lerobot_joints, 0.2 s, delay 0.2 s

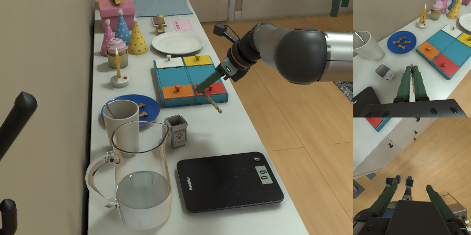R joints 104 40 -81 108 -74 103 -109, 388 -151 273, 0 0 -100, 0 -100 0, 80. L joints 95 41 -112 99 47 -60 -95, 598 214 124, 66 9 -75, 14 -99 0, 8. Torso joints 364. Camera 100 989 679, 49 -65 -58, -81 -59 -1
{"right_j1.pos": 103.7, "right_j2.pos": 40.0, "right_j3.pos": -81.1, "right_j4.pos": 108.5, "right_j5.pos": -74.0, "right_j6.pos": 103.2, "right_j7.pos": -108.8, "right_grip.pos": 100, "left_j1.pos": 95.3, "left_j2.pos": 40.7, "left_j3.pos": -111.7, "left_j4.pos": 98.9, "left_j5.pos": 47.2, "left_j6.pos": -59.8, "left_j7.pos": -95.5, "left_grip.pos": 10, "t1.pos": 364.5}

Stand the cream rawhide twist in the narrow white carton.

{"right_j1.pos": 103.7, "right_j2.pos": 40.0, "right_j3.pos": -81.1, "right_j4.pos": 108.5, "right_j5.pos": -74.1, "right_j6.pos": 103.2, "right_j7.pos": -108.8, "right_grip.pos": 100, "left_j1.pos": 93.8, "left_j2.pos": 45.2, "left_j3.pos": -112.7, "left_j4.pos": 106.4, "left_j5.pos": 27.0, "left_j6.pos": -64.3, "left_j7.pos": -83.0, "left_grip.pos": 8, "t1.pos": 364.5}
